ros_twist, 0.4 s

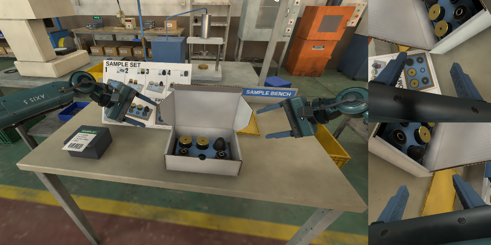R 584 -196 170, 40 67 -63, 50 41 76, 74. L 589 197 174, 38 -68 -63, -50 43 -76, 74. Base. Head 7 36. Camera 116 11 488, 81 10 -58, 12 -99 0

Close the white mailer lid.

right_twist: {linear: {x: 0.094, y: 0.021, z: 0.081}, angular: {x: 0.06, y: 0.25, z: 0.15}}
right_gripper: {position: 0.074}
left_twist: {linear: {x: 0.097, y: -0.018, z: 0.078}, angular: {x: -0.07, y: 0.25, z: -0.16}}
left_gripper: {position: 0.074}
cmd_vel: {linear: {x: 0.000, y: 0.000}, angular: {z: 0.000}}
head: {pan: 0.00, tilt: 0.00}
